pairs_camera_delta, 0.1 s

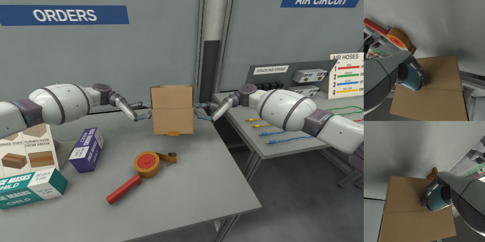R 70 -66 713, -95 -26 16, -29 95 -15, 0, tips 20 54 152, 30 65 153, 6 60 153. L -145 -67 717, 96 -24 14, -26 -95 15, 0, tips 18 -53 152, 26 -64 154, 6 -62 153. Base. Head 0 38. Camera 567, 0 -79 -62

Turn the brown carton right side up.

R: position x=-6 y=+3 z=+0 rotation rx=+8.0 ry=-0.2 rz=-1.4 thumb thumb_x=+4 thumb_y=+22 thumb_z=-9 index index_x=-1 index_y=-13 index_z=-5 middle middle_x=+1 middle_y=-4 middle_z=-2 | L: position x=+7 y=+2 z=+0 rotation rx=+8.0 ry=+0.8 rz=+0.6 thumb thumb_x=+7 thumb_y=-25 thumb_z=-11 index index_x=+2 index_y=+19 index_z=-7 middle middle_x=+1 middle_y=+5 middle_z=-2 | base forward=+0 left=+0 turn_left=+0.0 | head pan=+0.1 tilt=+0.0
